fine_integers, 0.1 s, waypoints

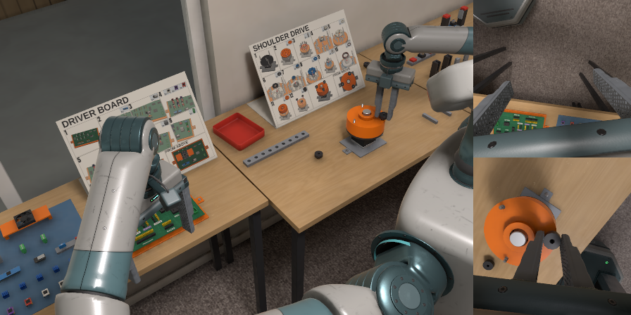R 417 -509 135, 0 0 -100, -99 -13 0, 27. L 447 364 358, 0 0 -100, 0 100 0, 128. Base. Camera -40 654 1046, 51 -54 -66, -77 -63 -8
41739,-50871,13546,23572,-20741,84,2654,44682,36388,35794,16,-31393,-11,12800,0,0,0

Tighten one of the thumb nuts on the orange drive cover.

41671,-50897,13573,18227,-25623,119,1949,44655,36372,35812,17,-31399,-14,12800,-1,-2,-1
